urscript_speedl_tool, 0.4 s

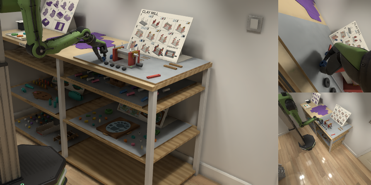R -199 617 2032, 37 93 -4, 42 -12 90, 12, tips 15 28 124, 15 66 125, 7 45 63, -10 43 57. Base. Camera 652, 1 38 92, 100 -3 0

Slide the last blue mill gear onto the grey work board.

speedl(in_tool([0.001, 0.000, 0.003, 0.02, 0.01, 0.00]), a=5)
rq_move(255)
set_thumb([0.000, 0.000, 0.000])
set_index([0.000, 0.003, 0.001])
set_middle([0.000, 0.000, 0.000])
set_ring([0.000, 0.000, 0.000])
set_base([0.000, 0.000, 0.000])
